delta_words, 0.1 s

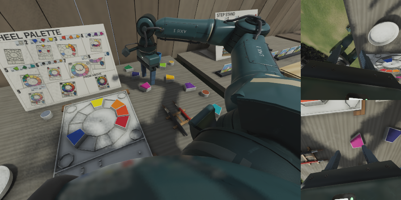R -11 301 437, 0 100 0, -51 0 86, 66. L -415 228 -86, 36 93 -12, 7 10 99, 58. Base. Head -39 46. Camera 384, 0 72 70, 100 0 0

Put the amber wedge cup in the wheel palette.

R right 19 down 1 away 14 ccw 9 L right 0 B500500500 E501500
